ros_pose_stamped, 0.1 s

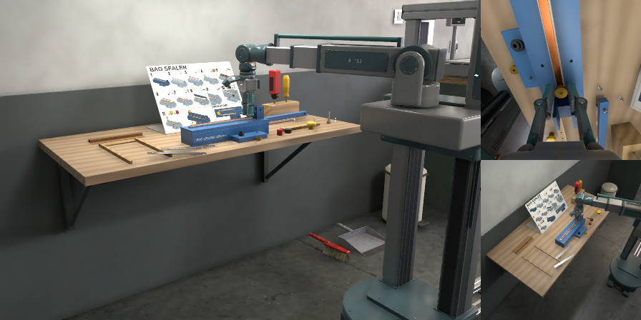R 263 -598 911, 0 0 -100, -13 -99 0, 26. Base. Camera 1324 870 1227, -55 -79 -27, -82 57 -1
pose: {position: {x: 0.2630, y: -0.5984, z: 0.9115}, orientation: {x: -0.998, y: 0.065, z: 0.000, w: 0.001}}
gripper: {position: 0.0259}
base: {forward: 0.0000, left: 0.0000, turn_left: 0.000}

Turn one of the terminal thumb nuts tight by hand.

pose: {position: {x: 0.2626, y: -0.5962, z: 0.9115}, orientation: {x: -0.965, y: -0.264, z: 0.001, w: 0.000}}
base: {forward: -0.0001, left: 0.0000, turn_left: 0.000}
